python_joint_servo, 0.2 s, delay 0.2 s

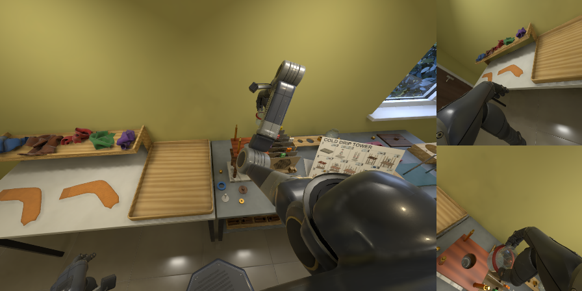R joints 17 62 25 83 -15 -103 -29, 541 -475 486, -3 -9 -100, 95 -30 0, 46, tips 16 16 124, 24 75 125, 6 78 125, -10 42 56, -22 42 51. L joints 69 -40 -16 133 22 -62 -48, 298 297 254, 12 3 -99, -95 -28 -13, 96, tips 15 12 123, 21 -106 124, 4 -106 125, -13 -107 122, -28 -104 102. Torso joints 760. Base. Head -26 46. Camera 107 -35 863, 63 -30 -72, -44 -90 0
right.servo_j([0.288, 1.081, 0.434, 1.440, -0.262, -1.796, -0.509])
right.gripper.move(0.046)
right.move_thumb(0.016, 0.016, 0.124)
right.move_index(0.024, 0.075, 0.125)
right.move_middle(0.006, 0.078, 0.125)
right.move_ring(-0.010, 0.042, 0.056)
right.move_little(-0.022, 0.042, 0.051)
left.servo_j([1.211, -0.696, -0.277, 2.324, 0.378, -1.081, -0.842])
left.gripper.move(0.096)
left.move_thumb(0.015, 0.012, 0.123)
left.move_index(0.021, -0.106, 0.124)
left.move_middle(0.004, -0.106, 0.125)
left.move_ring(-0.013, -0.107, 0.122)
left.move_little(-0.028, -0.104, 0.102)
torso.move(0.760)
base.move(0.000, 0.000, 0.000)
head.move(-0.450, 0.798)

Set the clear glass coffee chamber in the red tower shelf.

right.servo_j([0.290, 1.081, 0.435, 1.443, -0.261, -1.798, -0.511])
right.gripper.move(0.031)
right.move_thumb(0.016, 0.034, 0.121)
right.move_index(0.023, 0.067, 0.123)
right.move_middle(0.006, 0.068, 0.123)
right.move_ring(-0.011, 0.042, 0.056)
right.move_little(-0.021, 0.041, 0.052)
left.servo_j([1.210, -0.701, -0.273, 2.327, 0.382, -1.079, -0.846])
base.move(0.029, 0.051, -0.046)
